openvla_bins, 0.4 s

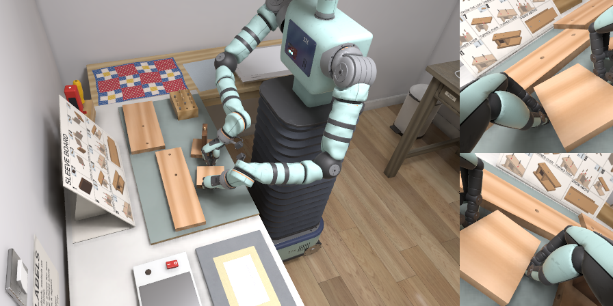R -73 47 1338, -3 85 52, -100 1 -7, 0, tips 12 35 104, 14 42 105, 5 38 52. L -64 119 1264, -7 37 93, 100 -2 8, 0, tips 11 -35 105, 14 -44 106, 5 -36 57. Base. Camera 1867, 5 -71 -70

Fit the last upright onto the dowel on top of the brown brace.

128 121 122 128 128 128 1 128 128 128 128 128 128 128 128 128 129 121 122 128 128 128 0 129 119 124 130 137 125 128 128 125 128 128 128
